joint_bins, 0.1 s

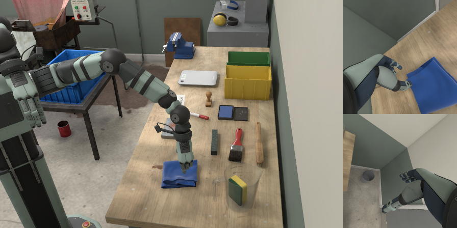R joints 158 -15 65 63 74 -41 -12, 456 91 492, 0 0 -100, 100 0 0, 81, tips 13 -10 103, 18 89 104, 3 90 105, -11 90 102. L joints 121 36 -17 66 -18 -37 -52, 521 500 113, -28 15 -95, -87 39 31, 26, tips 13 -13 105, 13 -66 105, 6 -37 63, -8 -34 56. Torso joints 837. Camera 1294 11 980, -71 42 -57, 55 83 -7

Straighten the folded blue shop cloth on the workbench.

128 127 127 127 128 127 127 255 128 128 128 128 128 128 128 128 128 128 128 128 150 136 119 146 134 134 118 81 128 128 128 128 128 128 128 128 128 128 128 128 127
